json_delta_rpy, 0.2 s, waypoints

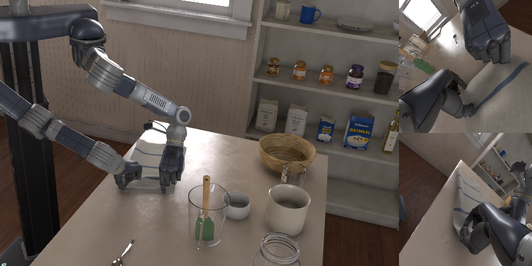R 443 221 11, -1 14 -99, -58 81 12, 0, tips 18 38 106, 20 50 107, 6 45 63, -10 43 56, -22 42 51. L 491 340 15, -1 1 -100, -80 60 1, 26, tips 15 -18 124, 15 -75 125, 7 -43 74, -10 -40 66, -22 -39 60. Camera 1602 -218 904, -75 46 -48, 48 87 7

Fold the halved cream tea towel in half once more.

{"right": {"position": {"x": 0.2, "y": 0.2, "z": -0.2}, "thumb": {"thumb_x": 3.0, "thumb_y": 22.8, "thumb_z": -17.1}, "index": {"index_x": 5.0, "index_y": -20.1, "index_z": -18.1}, "middle": {"middle_x": 0.0, "middle_y": 0.0, "middle_z": -0.1}, "ring": {"ring_x": -0.2, "ring_y": 0.4, "ring_z": -0.3}, "little": {"little_x": 0.7, "little_y": -0.2, "little_z": 0.2}}, "left": {"position": {"x": -3.2, "y": 2.6, "z": -3.9}, "rotation": {"roll": 0.0, "pitch": 0.2, "yaw": 0.0}, "grip": 0.20, "thumb": {"thumb_x": 0.0, "thumb_y": -3.2, "thumb_z": 0.0}, "index": {"index_x": 0.6, "index_y": 5.4, "index_z": -0.1}, "middle": {"middle_x": 0.0, "middle_y": 0.0, "middle_z": 0.1}, "ring": {"ring_x": -0.1, "ring_y": -0.3, "ring_z": 0.4}, "little": {"little_x": 0.9, "little_y": -0.2, "little_z": -0.6}}}
